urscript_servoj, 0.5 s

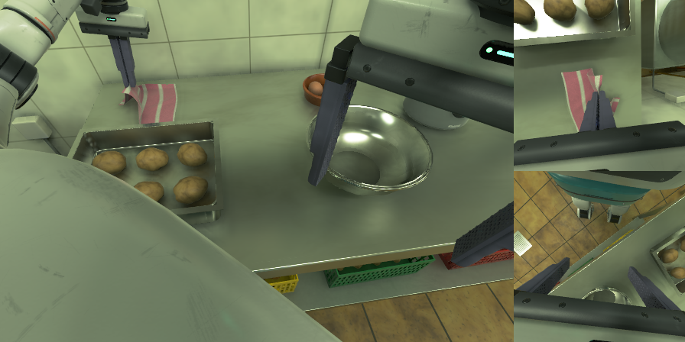R joints 118 9 -80 101 -60 97 -83, 304 26 254, 0 0 -100, 0 100 0, 128. L joints 65 70 -39 59 -121 112 -154, 402 662 111, -11 11 -99, -72 68 16, 3. Torso joints 371. Camera 131 46 455, 51 39 -77, 60 -80 0
servoj([2.0665, 0.1587, -1.4028, 1.7685, -1.0390, 1.6952, -1.4557]) # right
rq_move(0) # right
servoj([1.1304, 1.2202, -0.6801, 1.0372, -2.1068, 1.9624, -2.6929]) # left
rq_move(250) # left
set_torso([0.371])

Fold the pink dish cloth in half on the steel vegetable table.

servoj([2.0669, 0.1595, -1.4017, 1.7690, -1.0381, 1.6952, -1.4554]) # right
servoj([1.1630, 1.1439, -0.8542, 1.0566, -2.0920, 1.9145, -2.5636]) # left
rq_move(245) # left
